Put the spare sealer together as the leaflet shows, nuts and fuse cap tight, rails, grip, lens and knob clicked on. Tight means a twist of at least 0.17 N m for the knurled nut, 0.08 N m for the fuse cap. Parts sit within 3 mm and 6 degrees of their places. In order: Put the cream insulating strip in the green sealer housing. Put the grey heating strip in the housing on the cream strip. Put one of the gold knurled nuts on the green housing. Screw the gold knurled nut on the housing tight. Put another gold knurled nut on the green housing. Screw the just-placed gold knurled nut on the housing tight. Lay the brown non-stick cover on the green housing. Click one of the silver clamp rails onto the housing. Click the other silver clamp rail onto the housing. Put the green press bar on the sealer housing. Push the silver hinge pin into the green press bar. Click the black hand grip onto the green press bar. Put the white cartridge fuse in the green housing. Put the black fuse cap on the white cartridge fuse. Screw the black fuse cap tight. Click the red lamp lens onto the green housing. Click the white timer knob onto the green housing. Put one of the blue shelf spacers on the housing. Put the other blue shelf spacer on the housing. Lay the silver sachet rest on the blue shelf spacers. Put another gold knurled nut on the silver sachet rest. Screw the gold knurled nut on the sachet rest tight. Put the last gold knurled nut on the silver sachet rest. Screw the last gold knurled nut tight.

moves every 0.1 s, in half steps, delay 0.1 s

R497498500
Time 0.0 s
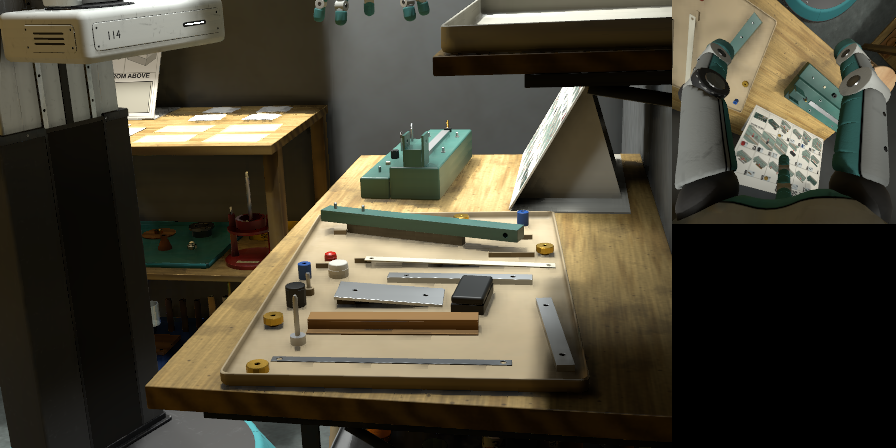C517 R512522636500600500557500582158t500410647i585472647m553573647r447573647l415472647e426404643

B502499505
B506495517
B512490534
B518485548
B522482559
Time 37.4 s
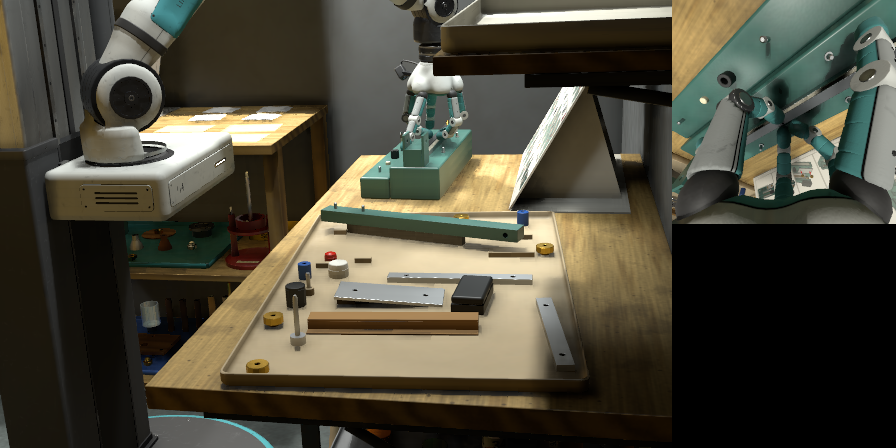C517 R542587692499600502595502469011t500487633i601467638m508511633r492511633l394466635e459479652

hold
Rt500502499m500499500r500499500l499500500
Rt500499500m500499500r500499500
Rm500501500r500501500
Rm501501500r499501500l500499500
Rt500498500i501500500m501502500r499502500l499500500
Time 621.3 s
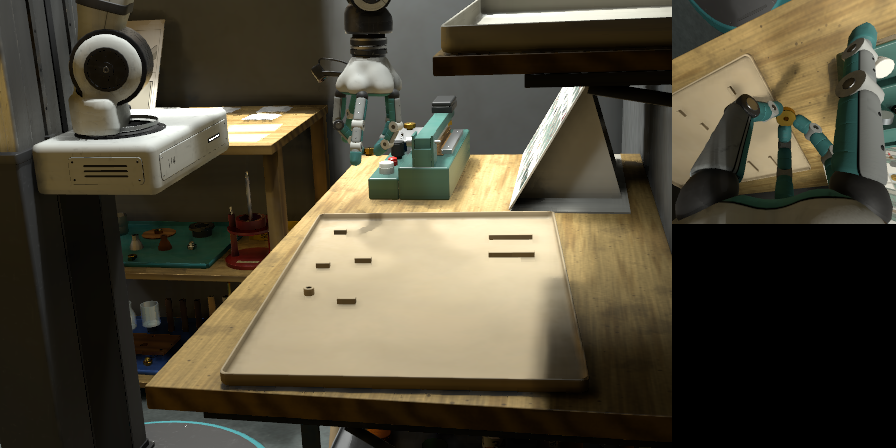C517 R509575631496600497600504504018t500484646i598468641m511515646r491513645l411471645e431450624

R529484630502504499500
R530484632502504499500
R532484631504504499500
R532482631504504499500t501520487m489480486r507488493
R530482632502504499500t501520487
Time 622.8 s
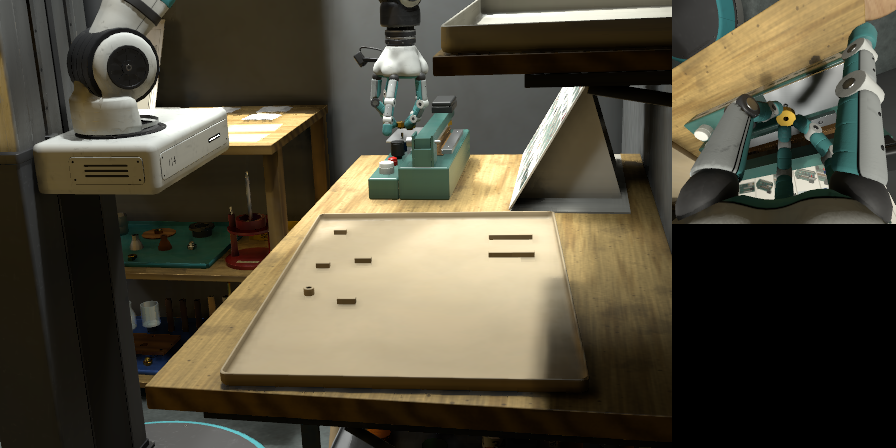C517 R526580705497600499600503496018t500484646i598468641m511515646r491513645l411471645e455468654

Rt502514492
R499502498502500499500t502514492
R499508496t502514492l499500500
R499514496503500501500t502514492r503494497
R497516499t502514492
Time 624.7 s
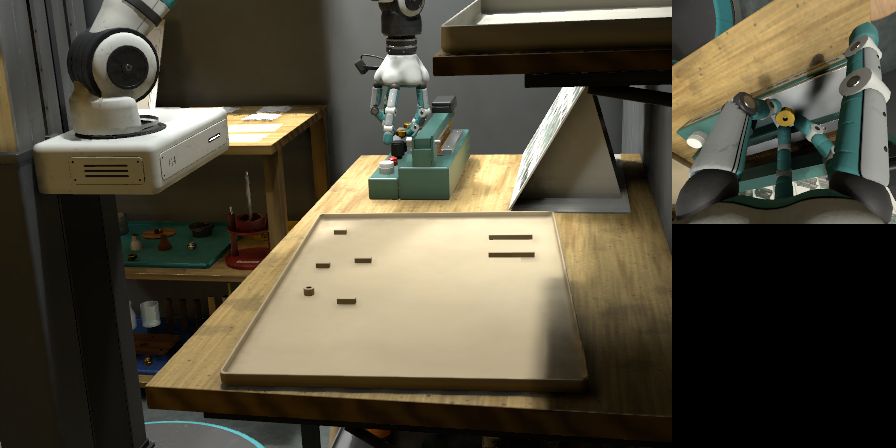C517 R526584705496600500600504496025t500480646i597469642m513518646r488516645l411471645e456469655

Rt500498500i507498495l489496494
Rm500500501r499501501l484495490
Ri507497494l483494489
Rt500499500i506498495r499502501l486496490
Ri507498494l491497492
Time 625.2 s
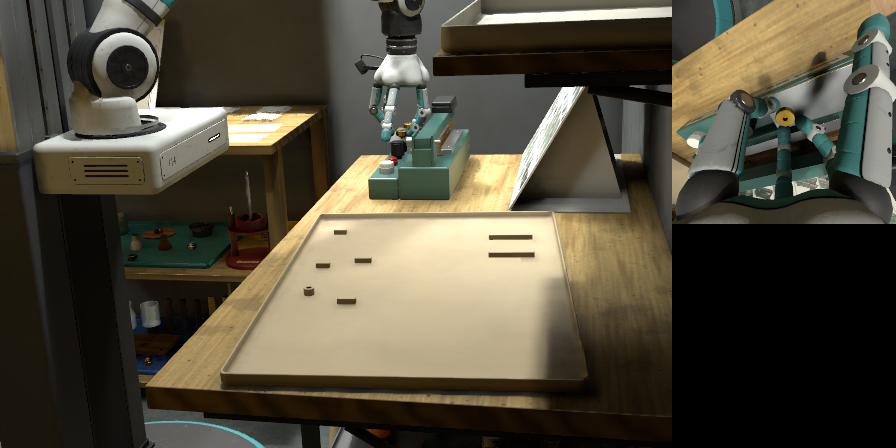C517 R526584705496600500600504496028t500478646i604466636m514518646r488517646l393465634e456469655

Ri508497493l495498495
R496498495l496499496
Rl496499496
hold
Ri501500499
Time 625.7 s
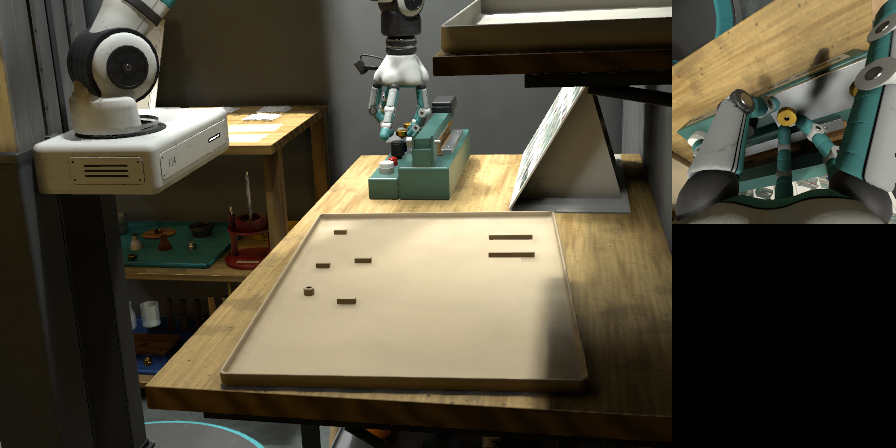C517 R526584704496600500600504496029t500478646i612463629m514518647r487518647l391465633e456469654

hold
R497494499499500498500
R498478501500500496500
R499462503500500494500
R498470501500500494500
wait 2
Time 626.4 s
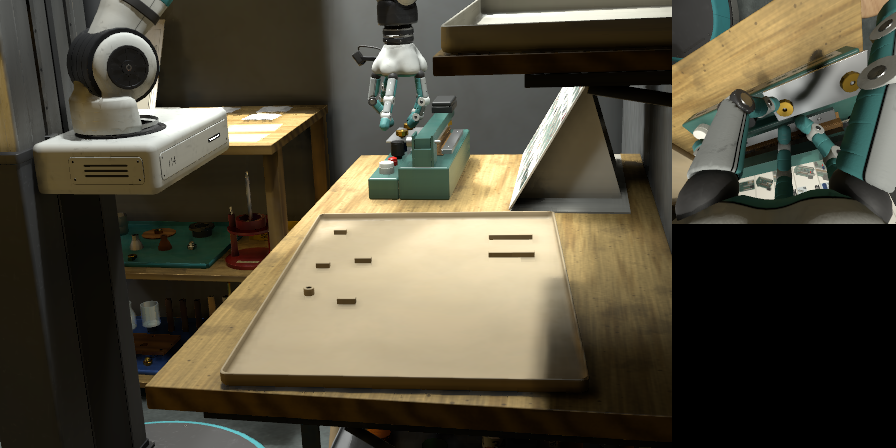C517 R526579705500600500600500496029t500478646i613463629m514518647r487518647l391465633e453466653

hold
R497496499500484500500t500501500m499499500r501498500
R497498499500466500500t500504500m497496500r503496500
R500498500500460500500
R500500500500460500500t500504500m497496500r503496500
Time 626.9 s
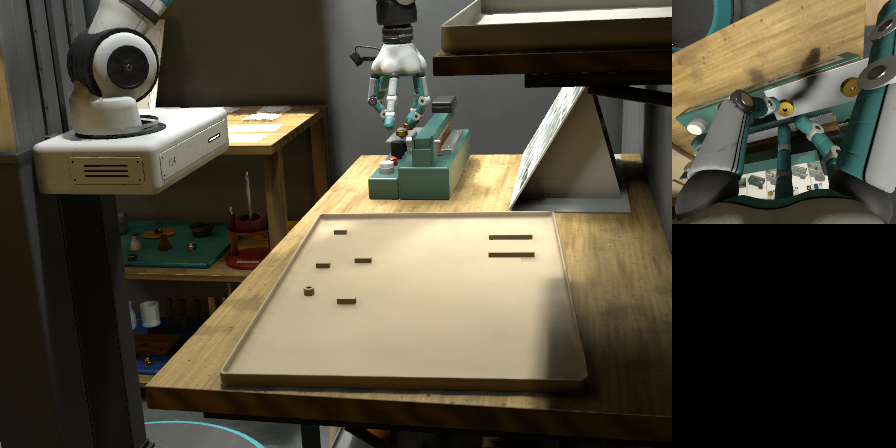C517 R526579705500600500600500509026t500479646i613463629m513517647r488517647l391465633e453466653

R497512499500460500500t500504501m497496500r503496500
R497524499500472500500t500504501m497496500
R497518499500522500500t500503498i499500501m498497498r502497498l497499497
R497506499500576500500t500506496i495501504m496495497r504495497l499499499
R497506497500602500500i494502505m496497498r503496498l501500501
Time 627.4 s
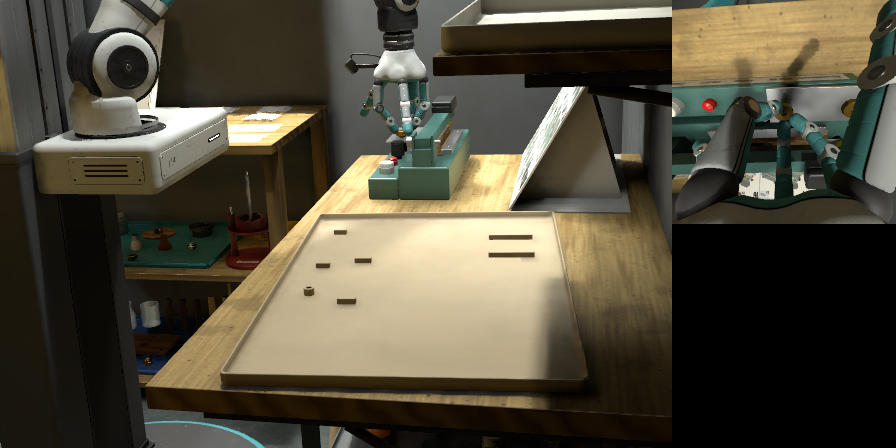C517 R527582705500600500596500527014t500484647i613463629m509512647r492512646l391465633e454467654

R497504497500608500500t500505498i494502505m496497498l502500501
R495506498500608500500i495502504m496497498r502495498l501500501
R495506498501608502500t500504499i496502503r503495498
R495500498501568502500t500505498i495502504m496496497r503494497l503501502
R496488500500484500500t500505497i496501503r504493496l502501502
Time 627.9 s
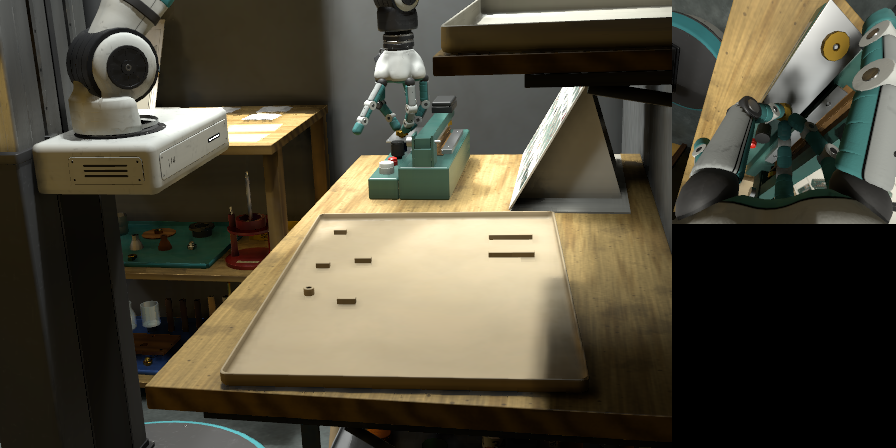C517 R527582705500600500572500431010t500487645i604466636m508510646r493511646l392465634e454467654

R496478500500420500500t500506497i496501503m495495497r504493496l502501502
R497480499500398500500t500506496i494502504m495494496l504502503
R497494499500394500500i494502504r504496497l504501503
R499512498500394500500t500493504i512496491m502505503r498505503l492497493
R499522498500400500500t500493505i512496491
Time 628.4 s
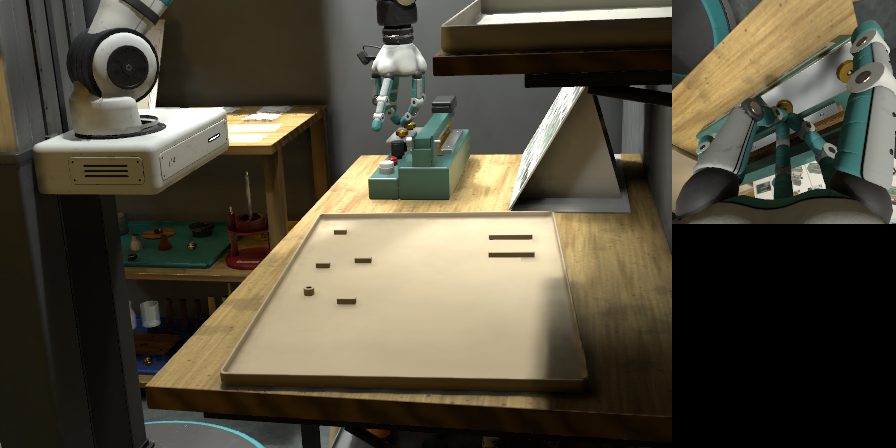C517 R526579705500600500600500490000t500493642i598468640m506506643r494506644l398467638e453466654

R497518499500466500500i512496490l491497492
R495510498500552500500i506498494r499504502
R497510497500596500500t500496502m501504502r499505502
R497510499500606500500
R497510499500608500500t500495503m501505503r498506503
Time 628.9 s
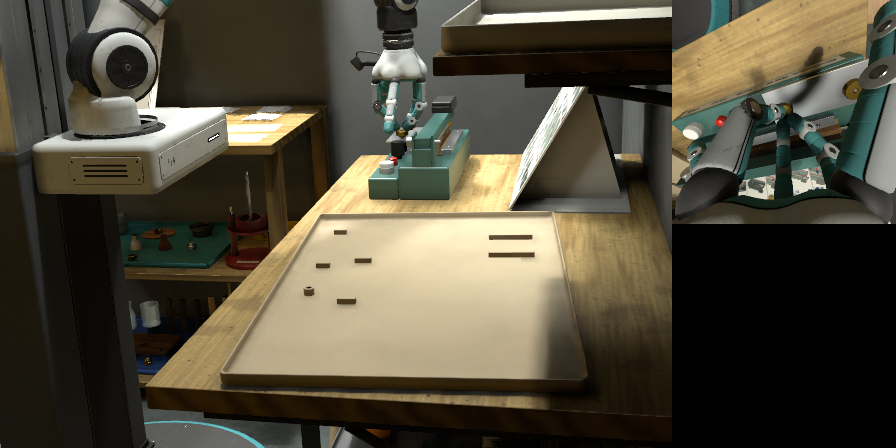C517 R526581705501600500599499484006t500489645i612464629m507509645r493508645l388463629e454467654

R497510499501610502500t500494503
R497506499501582502500t500493504m502506503r498507503
R497494497500502500500r498507503
R497484497500430500500t500498501m503507503
R499484496500400500500t500502499m501503501
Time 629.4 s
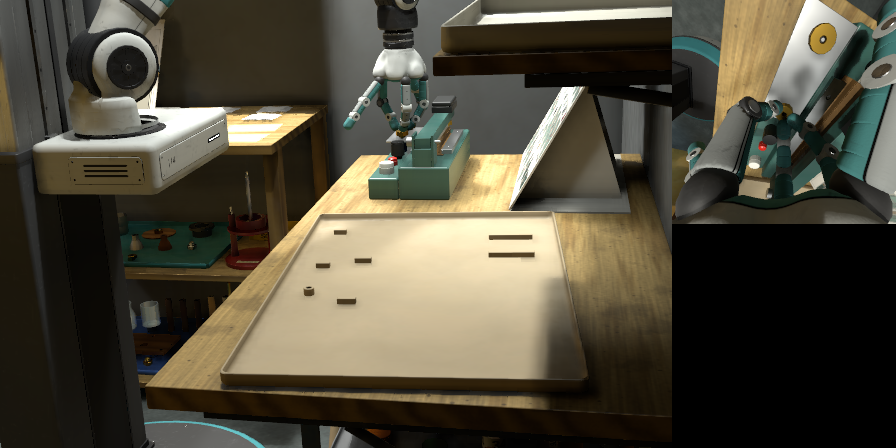C517 R526581705500600500581500441016t500483648i613463629m508512647r491513647l387463629e454467654

R499490498500394500500t500503498m500499499r500498499
R497506499500394500500m499497499r501497499
R497520499500396500500
R497520499500450500500r501498499
R497508499500536500500
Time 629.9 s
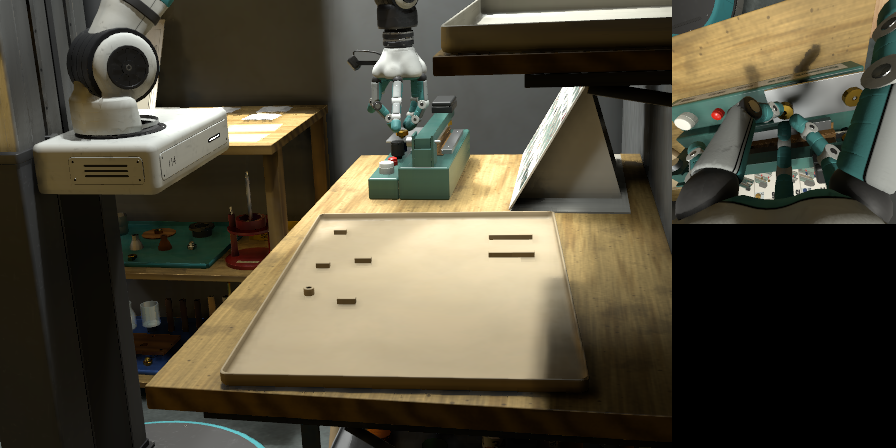C517 R526582705500600500597500526014t500486646i613463629m508512647r491513647l387463629e454467654

R497508497500590500500
R497508497500606500500
R497508499500608500500r500498500
R497508499500608500500t500501501
R497506499500594500500m500499500
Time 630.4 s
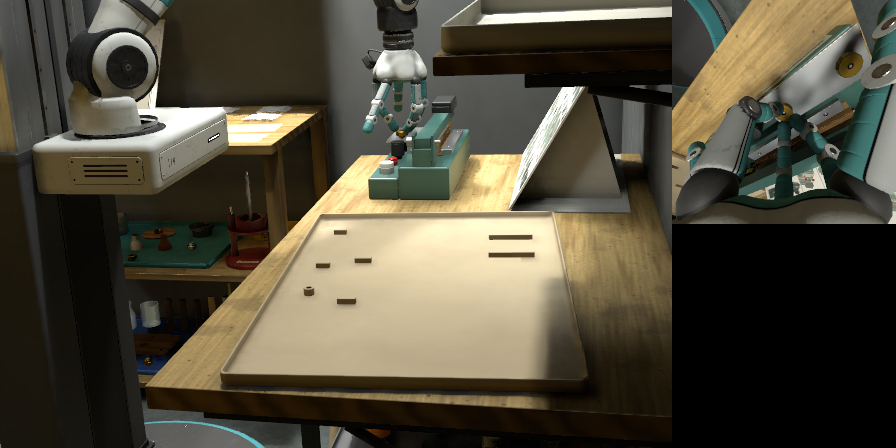C517 R526582705501600500587500450013t500486646i613463629m508512646r491512647l387463629e454467654

R497494497500520500500
R497484497500440500500r501498499
R499482498500404500500
R499488498500396500500r501500500
R497502499500394500500t500499499r500501500
